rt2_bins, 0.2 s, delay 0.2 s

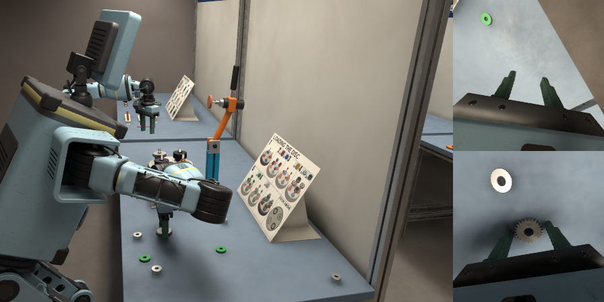R 325 -164 16, 0 0 -100, 32 95 0, 68. L 526 423 193, 0 0 -100, -30 95 0, 52. Base. Camera -208 -1250 719, 55 77 -32, 82 -56 6

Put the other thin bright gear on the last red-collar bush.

0 128 128 128 128 128 128 114 128 128 128 128 128 128 135 128 128 128
